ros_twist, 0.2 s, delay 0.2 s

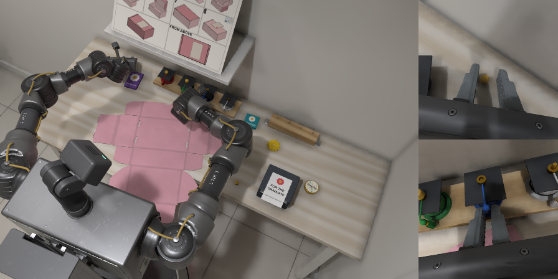R 707 -73 824, 76 -4 -64, -6 -100 0, 10. L 786 313 817, 75 28 -60, 35 -94 0, 28. Camera -146 -412 2138, 46 16 -87, 38 -93 3

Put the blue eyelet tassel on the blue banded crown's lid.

right_twist: {linear: {x: 0.003, y: 0.003, z: -0.008}, angular: {x: 0.00, y: 0.00, z: 0.00}}
right_gripper: {position: 0.000}
left_twist: {linear: {x: 0.000, y: 0.000, z: 0.000}, angular: {x: 0.00, y: 0.00, z: 0.00}}
left_gripper: {position: 0.028}
